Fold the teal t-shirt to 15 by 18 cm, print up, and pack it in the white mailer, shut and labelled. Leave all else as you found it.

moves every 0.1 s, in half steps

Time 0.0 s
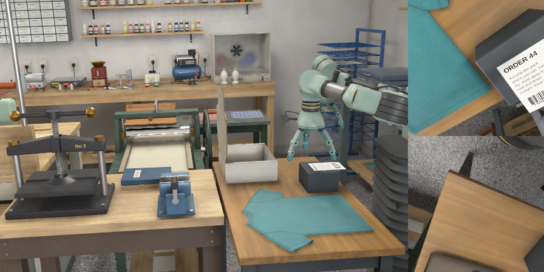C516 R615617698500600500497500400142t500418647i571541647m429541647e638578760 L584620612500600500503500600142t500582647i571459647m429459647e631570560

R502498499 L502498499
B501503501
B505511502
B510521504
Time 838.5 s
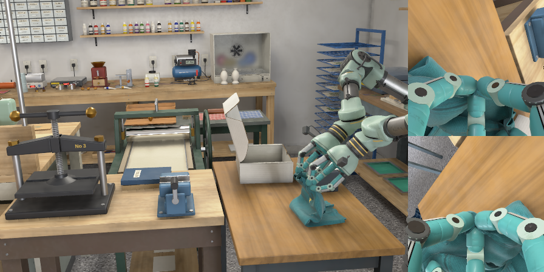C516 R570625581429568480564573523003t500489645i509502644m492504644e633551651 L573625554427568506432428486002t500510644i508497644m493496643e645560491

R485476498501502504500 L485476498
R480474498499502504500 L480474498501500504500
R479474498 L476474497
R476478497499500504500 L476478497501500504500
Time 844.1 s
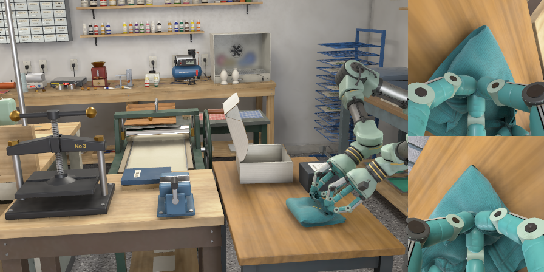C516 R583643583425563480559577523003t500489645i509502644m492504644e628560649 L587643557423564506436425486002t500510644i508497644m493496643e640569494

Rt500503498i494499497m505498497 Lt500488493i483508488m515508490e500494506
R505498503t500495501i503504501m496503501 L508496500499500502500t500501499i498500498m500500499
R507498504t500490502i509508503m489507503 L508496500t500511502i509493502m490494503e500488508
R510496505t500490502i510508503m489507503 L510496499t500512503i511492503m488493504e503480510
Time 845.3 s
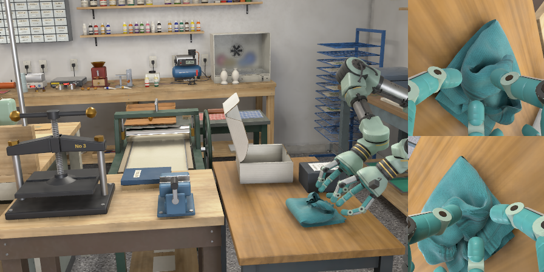C516 R591642586428566480562575523034t500475646i521512647m478513646e630558651 L596642556425566506434426486034t500525647i521488646m478488647e642561496

R535490506500498494500t500499500i501501500m499500500 L535490498500500494500t500501500i501499500
R535490506502498491500e510482505 L537490499500500492500e510482499
R535488506501500489500 L537488499499500490500
R539484505502500487500 L539486499500500487500
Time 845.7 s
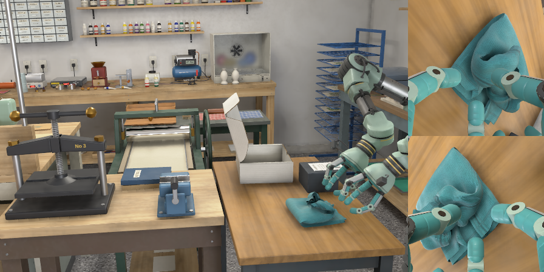C516 R597640587431570480566572523036t500474646i522513647m477513646e632555652 L602640556429570506430430486035t500526647i522487646m478488647e644558495

R541484504502500485500 L541484498500500485500
R539482505502498485500 L541482498499502484500
R535482506501498483500 L537482499499502484500
R529480506503498482500 L529480498501502483500
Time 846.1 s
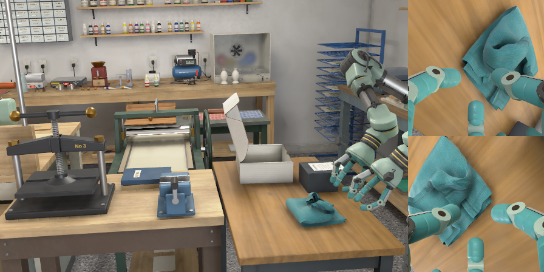C516 R603638588438576481572565525036t500474646i522513647m477513646e634551655 L608638555435576507424437487035t500526647i522487646m478488647e647555493

R521478506503500482500t500498500i502501500m498501500 L521478500501500481500t500502500i502499500m498498500
R511476507503500482500e520478517 L510474497501500481500
R504470507502500480500m499501500e523476520 L504468499501500481500m498499500
R500462506502498479500e525476522 L501462496500502479500e524478482
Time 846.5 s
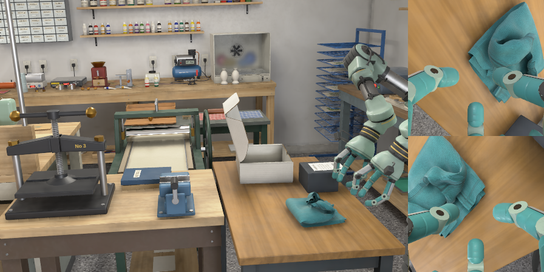C516 R605634589447583482579556526039t500473646i524514647m476514646e638547658 L610634555444583507417446486040t500528647i524486647m476486647e650552490

R500454506502498479500e525478522 L501456496500502479500e526476484
R500450506502498479500e523480522 L500452494502502479500e526476484
R500450506502498479500e520484519 L500450494502500479500
R499454504500498479500e515488514 L498452494502500479500
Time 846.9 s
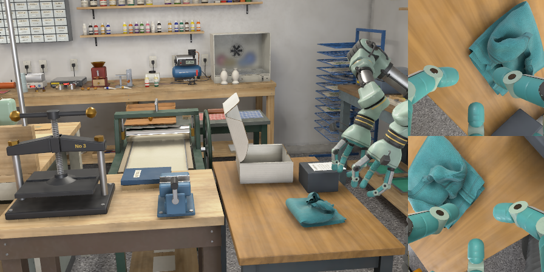C516 R605626590458589483585545528040t500472646i524514647m476514646e642543662 L610626554456589508411457487040t500528647i524486647m476486647e655547487

R499458502501498481500e511492509 L498456494501502481500
R499466504500500487500e506496507 L501466496500502485500
R501476502502500491500 L501476496
R502486501 L501486498501500496500
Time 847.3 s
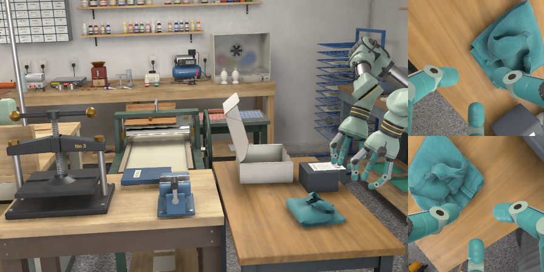C516 R605621591466592483588538528040t500472646i524514647m476514646e644541664 L610621553463593509407464487040t500528647i524486647m476486647e658545486

hold
hold
L502498501
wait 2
B506500500
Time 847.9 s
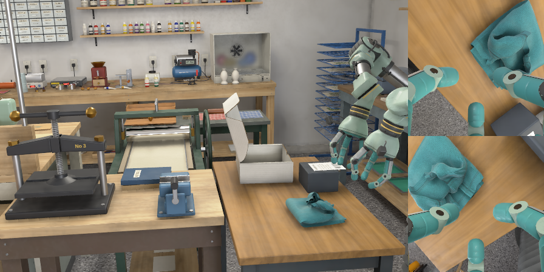C516 R605621591466593483588537528040t500472646i524514647m476514646e645541664 L610621553464593509407465487040t500528647i524486647m476486647e658545486

B517500500
B529500500
B539500500
B546500500
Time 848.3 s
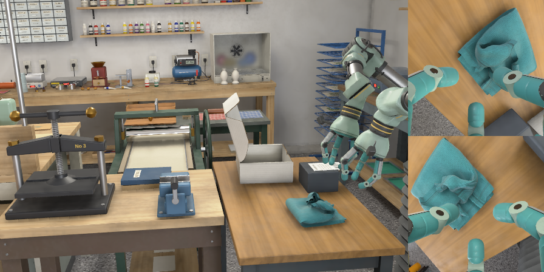C516 R595621590466593483588538528040t500472646i524514647m476514646e634542663 L600621552464593509407465487040t500528647i524486647m476486647e647546485

B550500500
B549500499
B544500499
B536500500
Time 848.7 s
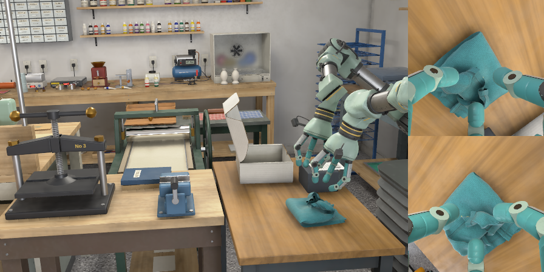C516 R574621588466593483588537528040t500472646i524514647m476514646e615541661 L579621551464593509407465487040t500528647i524486647m476486647e628545483

B526500500
R508494500500500500500 B515500500
hold
hold
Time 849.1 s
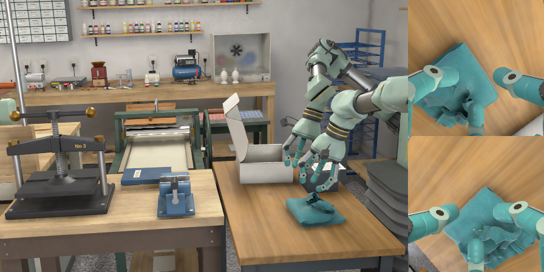C516 R567621588467593483588537528040t500472646i524514647m476514646e608541661 L572621550464593509407465487040t500528647i524486647m476486647e621545483

hold
hold
hold
hold
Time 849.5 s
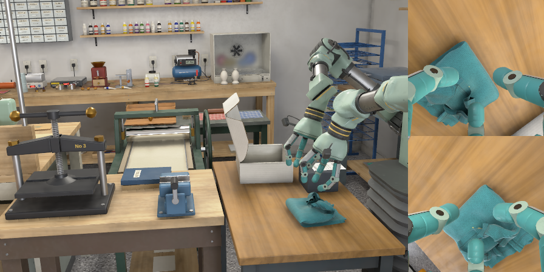C516 R568621588466593483588537528040t500472646i524514647m476514646e607541660 L573621550464593509407465487040t500528647i524486647m476486647e621546483

R501498502
hold
hold
hold
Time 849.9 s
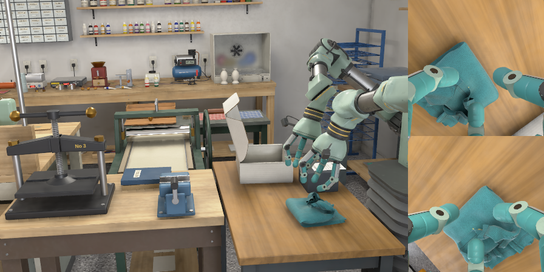C516 R568621588466593483588537528040t500472646i524514647m476514646e607541661 L573621550464593509407465487040t500528647i524486647m476486647e621545483

hold
Rt500499500i501500500m499500500 Lt500501500
R502498499499502498500t500491500i508504500m492505500 L504498499t500508500i507496500m493496500
R503498497501504496500t500491500 L507498496501498498500
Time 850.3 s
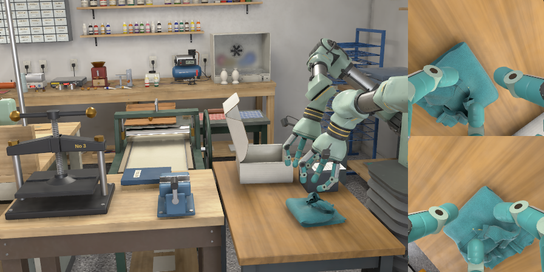C516 R568621588467593483589537528044t500470646i526515647m474515646e607541661 L573621550464593509407465487044t500530647i526485647m475485647e621546483

R503498495500510494500 L512500490503496495500
R500498494501514489500 L515502487503494491500
R500500492500520485500i501501500m499500500 L518504482505492488500
R499500490501522483500 L519504480504490486500
